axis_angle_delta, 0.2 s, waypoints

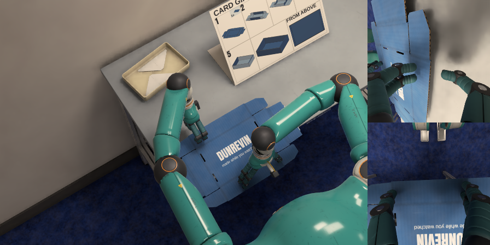R 371 -69 0, 0 0 -100, -1 100 0, 126, tips 0 -75 145, 12 74 147, -12 74 147. L 588 48 46, -29 0 -96, 96 0 -29, 43, tips 0 31 130, 12 -29 130, -12 -29 130. Base. Camera -219 395 1676, 46 -18 -87, -52 -85 -10

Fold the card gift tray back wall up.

right position: 0.0 0.0 0.0; index: 0.0 0.0 0.0; middle: 0.0 0.0 0.0
left position: -0.4 0.0 -0.2; gripper: 4.3; thumb: 0.0 0.0 0.0; index: 0.0 0.0 0.0; middle: 0.0 0.0 0.0
base: 0.0 0.0 0.0
